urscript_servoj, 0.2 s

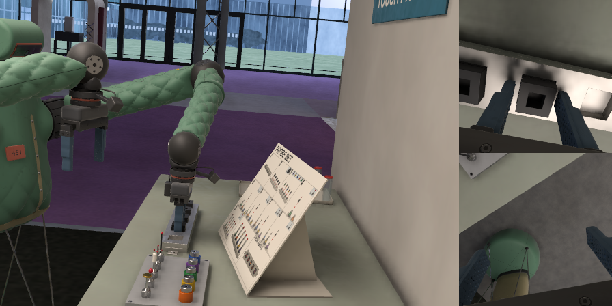R joints 116 69 -90 120 -70 105 -127, 599 -374 1094, 0 0 -100, 0 -100 0, 110. L joints 113 22 -114 108 106 -70 96, 691 -44 878, 0 0 -100, 31 -95 0, 46. Torso joints 513. Base. Camera 1300 -1466 1375, -32 93 -19, 94 34 8
servoj([2.0196, 1.2036, -1.5758, 2.0904, -1.2252, 1.8402, -2.2086]) # right
rq_move(0) # right
servoj([1.9694, 0.3903, -1.9825, 1.8808, 1.8550, -1.2243, 1.6770]) # left
rq_move(149) # left
set_torso([0.513])
set_base([0.000, 0.000, 0.0000])

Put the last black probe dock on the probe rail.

servoj([2.0198, 1.2040, -1.5756, 2.0913, -1.2251, 1.8402, -2.2082]) # right
servoj([1.9838, 0.4005, -1.9694, 1.8823, 1.8708, -1.2424, 1.6686]) # left
set_base([0.000, 0.000, -0.0001])
